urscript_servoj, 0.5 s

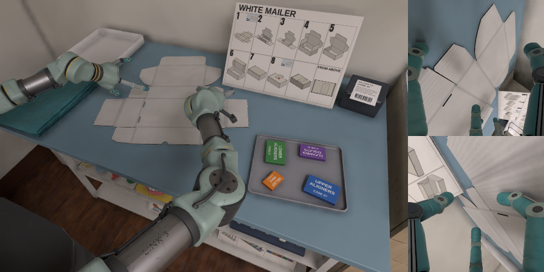R joints 72 23 -77 61 -153 46 90, 805 -154 911, 80 16 -58, -45 79 -41, 73, tips 0 -45 147, 38 21 147, -39 22 147. L joints 69 29 -66 69 -147 59 41, 774 188 926, 72 -19 -67, 69 34 64, 142, tips 0 82 147, 70 -40 147, -71 -41 147. Torso joints 355. Base. Camera 169 -425 1511, 58 30 -76, 40 -91 -6
servoj([1.2494, 0.4008, -1.3398, 1.0613, -2.6651, 0.8043, 1.5648]) # right
rq_move(124) # right
set_thumb([0.000, -0.045, 0.147]) # right
set_index([0.038, 0.021, 0.147]) # right
set_middle([-0.039, 0.022, 0.147]) # right
servoj([1.2110, 0.5030, -1.1589, 1.1960, -2.5636, 1.0311, 0.7084]) # left
rq_move(0) # left
set_thumb([0.000, 0.082, 0.147]) # left
set_index([0.070, -0.040, 0.147]) # left
set_middle([-0.071, -0.041, 0.147]) # left
set_torso([0.355])
set_base([0.000, 0.000, 0.0000])

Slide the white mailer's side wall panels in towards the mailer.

servoj([1.2996, 0.4224, -1.3976, 1.0358, -2.1918, 0.7563, 1.0364]) # right
rq_move(120) # right
set_index([0.041, 0.024, 0.147]) # right
servoj([1.2262, 0.5716, -1.1504, 1.2097, -2.3229, 1.0983, 0.5017]) # left
set_index([0.072, -0.044, 0.146]) # left
set_base([0.000, 0.000, 0.0004])
